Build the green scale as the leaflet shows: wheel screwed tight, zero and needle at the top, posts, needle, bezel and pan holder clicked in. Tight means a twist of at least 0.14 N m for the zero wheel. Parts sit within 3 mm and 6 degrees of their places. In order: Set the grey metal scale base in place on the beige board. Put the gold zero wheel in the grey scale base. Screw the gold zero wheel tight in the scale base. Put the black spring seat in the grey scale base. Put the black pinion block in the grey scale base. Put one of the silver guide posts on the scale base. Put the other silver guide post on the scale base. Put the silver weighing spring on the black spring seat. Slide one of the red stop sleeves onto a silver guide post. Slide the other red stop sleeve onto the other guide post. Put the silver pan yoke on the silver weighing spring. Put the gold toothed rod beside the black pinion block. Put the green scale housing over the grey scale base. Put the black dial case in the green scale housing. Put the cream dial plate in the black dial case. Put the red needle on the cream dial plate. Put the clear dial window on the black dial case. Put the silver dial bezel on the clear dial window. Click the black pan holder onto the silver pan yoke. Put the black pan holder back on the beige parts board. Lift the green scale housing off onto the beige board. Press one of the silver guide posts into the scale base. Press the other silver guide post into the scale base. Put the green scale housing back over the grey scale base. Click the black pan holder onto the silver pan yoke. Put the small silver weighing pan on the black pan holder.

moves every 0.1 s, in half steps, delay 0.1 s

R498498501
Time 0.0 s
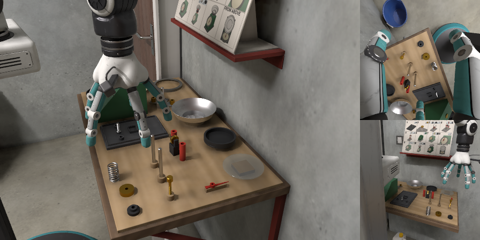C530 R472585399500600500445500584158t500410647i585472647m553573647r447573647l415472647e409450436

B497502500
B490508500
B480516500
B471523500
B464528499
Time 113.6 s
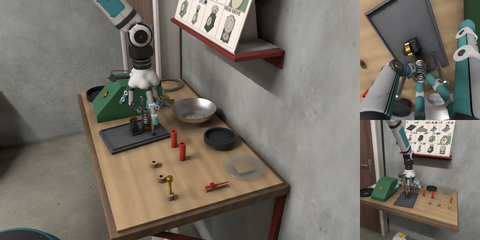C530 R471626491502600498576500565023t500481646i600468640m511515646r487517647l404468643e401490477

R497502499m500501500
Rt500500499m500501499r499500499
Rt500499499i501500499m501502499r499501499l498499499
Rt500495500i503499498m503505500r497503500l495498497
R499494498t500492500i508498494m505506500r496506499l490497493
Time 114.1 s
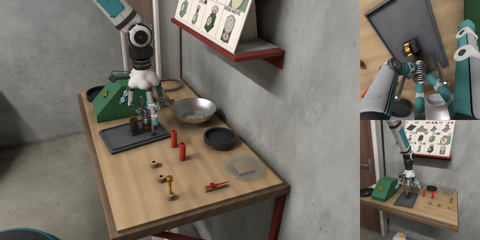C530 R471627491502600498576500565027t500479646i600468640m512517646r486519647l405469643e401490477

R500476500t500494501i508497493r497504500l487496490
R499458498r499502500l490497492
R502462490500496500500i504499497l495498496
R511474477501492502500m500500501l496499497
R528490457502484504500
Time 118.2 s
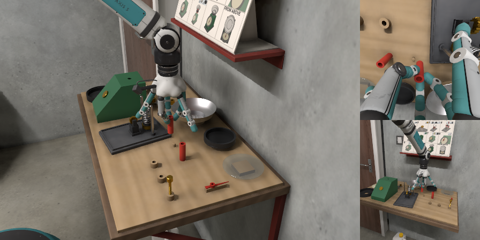C530 R490623474500600500545500589013t500486646i596469643m508511647r491513646l399467640e407500467

R450434561501498502500
R447434560
R442442558500498500500
R436456556500496500500
R440474550
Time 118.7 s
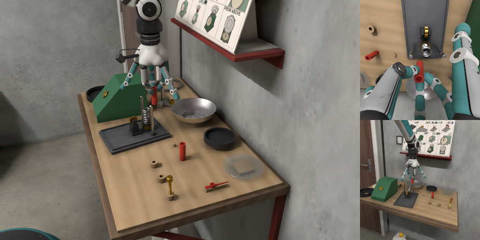C530 R477605491501600500544500590013t500486646i596469643m508511647r491513646l399468640e396481475

R454490538
R473500522499500503500i504499497r504491495l501500501
hold
R497500499
hold
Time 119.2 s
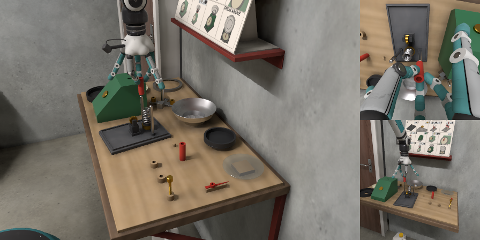C530 R467603500500600499543500590013t500486646i595469643m508511647r490513646l400468640e391475479

hold
R497498499
R496502500499500498500
R496506500
R496508500499500498500
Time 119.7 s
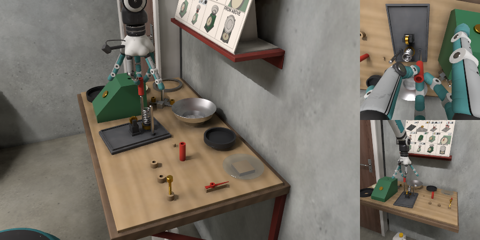C530 R466603500500600499543501590013t500486646i595470643m508511647r490513646l401468640e391475479

R497508499
R497508499501500497500
R499506498
R499506498
R499504498
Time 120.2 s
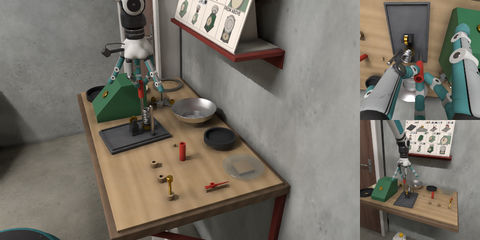C530 R466606500502600499543500590013t500486646i595470643m508511647r490513646l401468640e391475480

R497502499
hold
hold
hold
R499516498
R499538498
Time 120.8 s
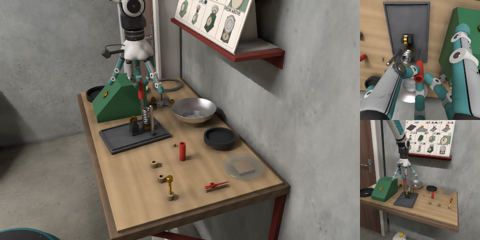C530 R466607500502600499543500590013t500486646i595470643m508511647r490513646l401468640e391476480

R499550498498500501500
R499552498m496492495
R499554498
R496554497
R498546496
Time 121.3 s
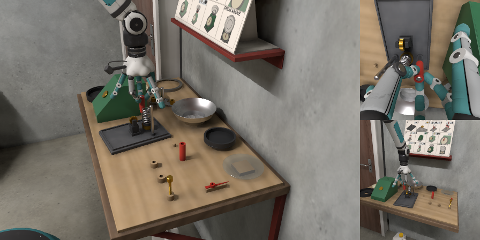C530 R466621500501600498543501590013t500486646i595470643m508511646r490513646l401468640e397484481

R499536498
R499526498
R497518499
R497510499
hold
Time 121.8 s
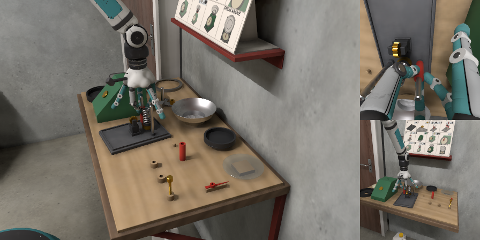C530 R466630500501600498543501590013t500486646i595470643m508511646r490513646l401468640e400490482

hold
hold
Rt500506497i503499498m498496498r502496498
R499500498t500499500i501500500m500499500r500499500
Rm500501500r500501500
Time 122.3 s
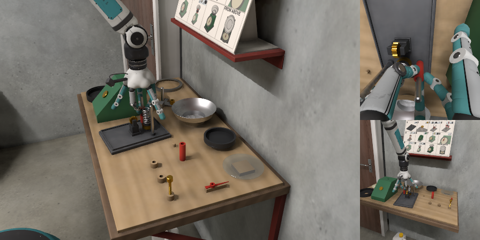C530 R466630500501600498543501590014t500486647i595470644m508511647r490513647l401468640e400491482

Rm500501500r499501500
Rt500500499m501501500
Rt500499500m501501500r499501500l499500499
Rt500494500i504498497m504505500r497504500l497499498
R497494499t500490500i510496493m506508500r495507500l492497494
R497470499i512496491m506508500l491497493
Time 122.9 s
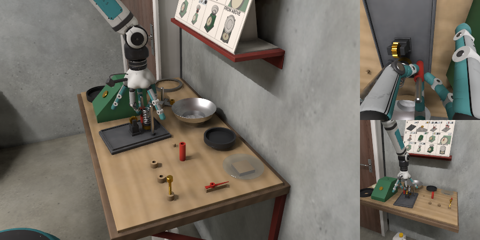C530 R466630500501600498543501590019t500483647i596469643m510513647r488515647l400468640e400491482

R497444499i512496491l494498495
R497432499i508497493r500501500l495499496
R499434498i506498494l495499496
R507448492i504499496l496499496
R522462480
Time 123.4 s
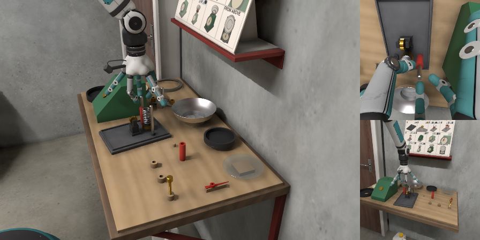C530 R466617500502600499543501590036t500474647i610464631m515521647r485521647l390465632e396482481

R544474458l497499497
R561482439501502502500
R565498423502502504500
R559512417501502502500
R554522415
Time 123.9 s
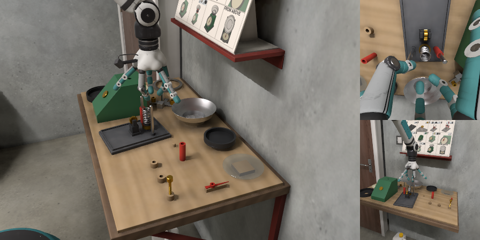C530 R478611487500600499544501590036t500474647i613464629m516521647r485521647l389464631e399486474

R552528416
R550532415500502500500
R548534416
R548534421
R544534427501500497500
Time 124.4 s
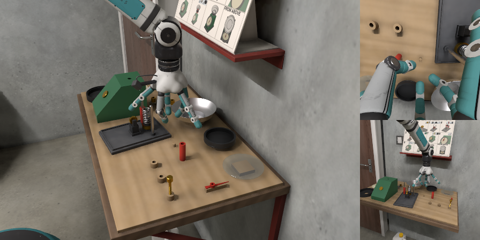C530 R493619464499600500545501589036t500474647i613464629m516521647r485521647l388464630e408502462

R532530442
R521522461
R511510481
hold
hold
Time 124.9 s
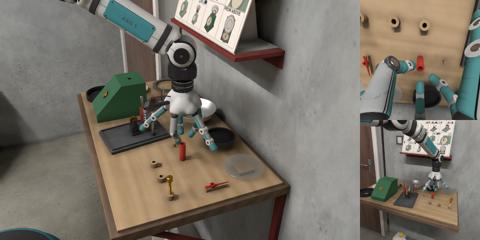C530 R502627450499600500545500589036t500474647i613464629m516521647r485521647l388464630e411517456

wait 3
R496498502
hold
R496496502
hold
hold
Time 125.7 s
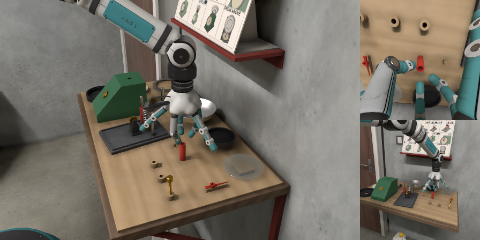C530 R501627451500600500545500589036t500474647i613464629m516521647r485521647l388464630e411517456

R496514500499502498500t500502500m499498500r501499500l499499499
R496532500t500505500m497495500r503496500
R496538500
R496530502t500505500m496495500r503496500
R498516501t500505500m496495500r503496500
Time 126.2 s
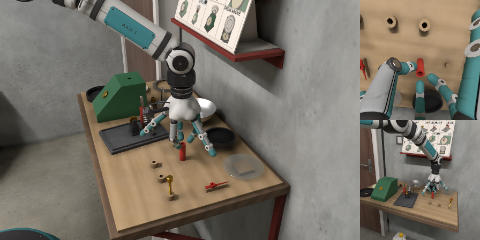C530 R501632451500600500546500589028t500478647i613464629m514518647r487518647l388463630e411521456

Rt500505500m496495500r503496500
Rt500505500m496495499r503496500
Rt500505500m496495499r503495500
Rt500501500r503495500
Rt500503498m498497498r502497498
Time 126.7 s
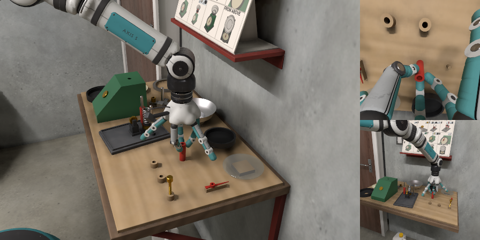C530 R501635451501600500546500589016t500484647i613464629m509512647r490514647l388463629e412523456

Rt500508495i496501504m496495496r504495495l502501502
Rt500512493i494502505m494493494r506493494l506502505
R496494500m494493495l507503506
R496480500i494502505r505492495l506502505
R496464502i494502505l506502505
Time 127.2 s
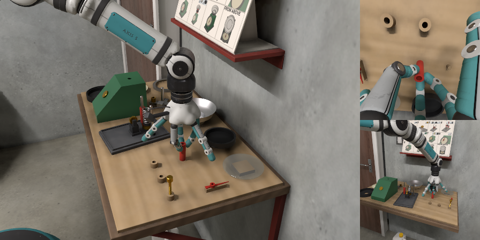C530 R501635451500600500546500589013t500485646i607465634m508511646r491513646l393465634e411522456

R493456508500504500500i494502504l506502505
R485454519500510500500i494502504l506502504
R474444537501520502500i493502504
R463434552499528503500i493502504m496493495
R457430557498532501500i493502504l504501502
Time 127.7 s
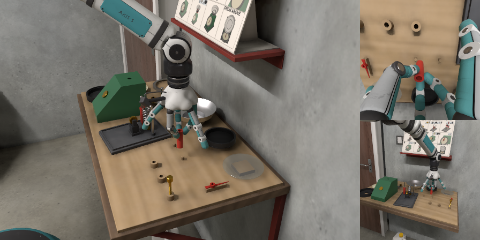C530 R498623455500600500553500585013t500485646i599468640m508511646r491512646l401468640e410509458

R454430556500534500500i493502504m496493496l506502503
R453434554501534502500
R450442556501534502500i496501502r504492495l505502503
R447454560500534500500m495493496l505502502
R445466561500532500500
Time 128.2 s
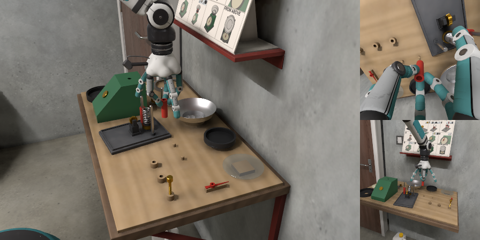C530 R486606471500600499577500564013t500485646i590471645m508511646r491512646l407470643e401487466

R453484550500524500500
R465496533500516500500
R480500514
hold
R500498500
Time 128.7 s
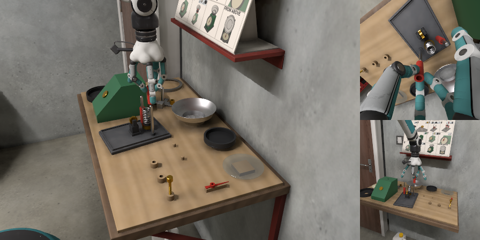C530 R476602482501600499588500548013t500485646i589471645m508511646r491512646l411472645e395478471

hold
hold
hold
R498498496
hold
hold
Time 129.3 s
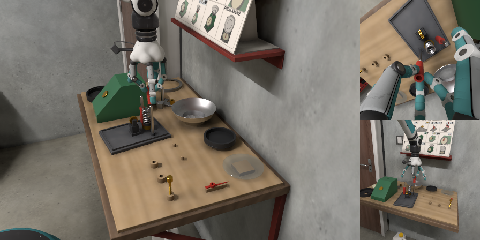C530 R476602482500600499588500548013t500485646i589471645m508511646r491512646l411471645e395478471

hold
R498500501
R498504501501500502500
R499508503499500503500
R499508503
R498508501
